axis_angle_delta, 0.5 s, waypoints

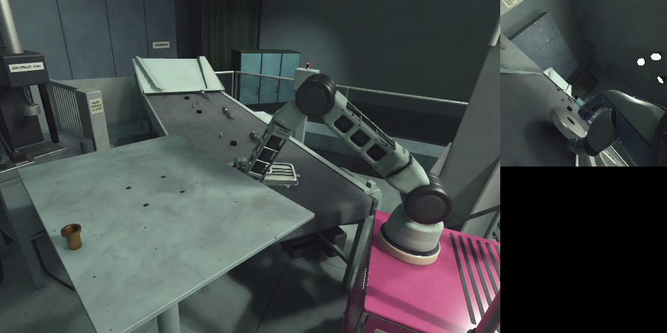R 973 -195 679, 40 -58 -71, 41 -58 71, 40, tips 13 13 105, 20 65 106, 5 66 106, -9 34 56, -18 33 50. Camera 461 895 1304, 34 -83 -45, -91 -41 6

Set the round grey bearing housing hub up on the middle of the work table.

position: 1.6 -2.3 -2.2; rotation: 0.02 0.06 1.00 1.0; gripper: 4.0; thumb: 0.0 0.1 0.0; index: 0.0 0.0 0.0; middle: 0.0 0.0 0.0; ring: 0.0 0.0 0.0; little: 0.0 0.0 0.0
